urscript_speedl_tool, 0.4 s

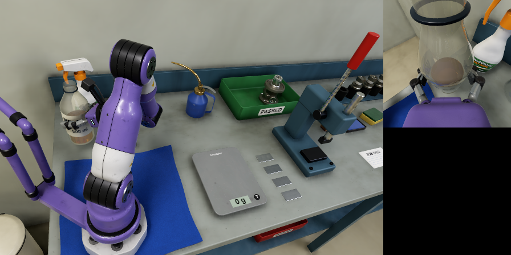R -262 509 523, -85 43 29, 32 0 95, 68. Camera 629, 10 69 72, 99 -15 0

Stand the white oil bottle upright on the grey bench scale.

speedl(in_tool([0.047, -0.003, -0.025, 0.00, 0.00, 0.00]), a=5)
rq_move(76)
